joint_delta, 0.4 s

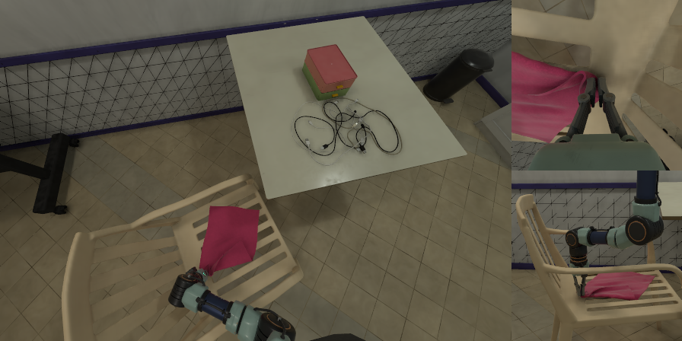R joints -60 -7 88 0 -81 34, 146 249 459, 0 0 -100, -43 90 0, 4. Torso joints 89. Base. Camera 255 -11 1345, 36 -7 -93, -20 -98 0

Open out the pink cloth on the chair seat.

R503498518503483497529 B500500500
